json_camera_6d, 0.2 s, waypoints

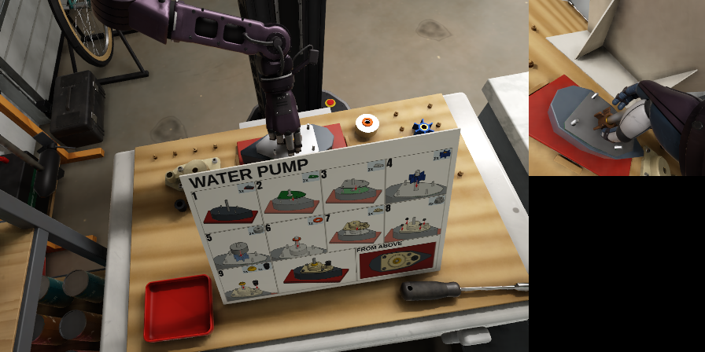R 57 -80 758, 10 46 88, 14 87 -47, 44, tips 13 11 105, 20 68 106, 5 67 105, -9 34 55, -18 33 50. Base. Camera 737, -11 -46 -88
{"arm": {"position": [0.057, -0.080, 0.758], "rotation": [0.984, -0.174, -0.027, 0.141, 0.872, -0.469], "gripper": 0.044, "thumb": [0.013, 0.011, 0.105], "index": [0.020, 0.068, 0.106], "middle": [0.005, 0.067, 0.105], "ring": [-0.009, 0.034, 0.055], "little": [-0.018, 0.033, 0.050]}, "base": [0.000, 0.000, 0.000]}

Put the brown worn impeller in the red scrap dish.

{"arm": {"position": [0.058, -0.075, 0.767], "rotation": [0.983, -0.181, -0.023, 0.150, 0.871, -0.468], "gripper": 0.044, "thumb": [0.012, 0.010, 0.104], "index": [0.020, 0.067, 0.106], "middle": [0.005, 0.068, 0.105], "ring": [-0.009, 0.034, 0.055], "little": [-0.017, 0.033, 0.050]}, "base": [0.000, 0.000, 0.000]}
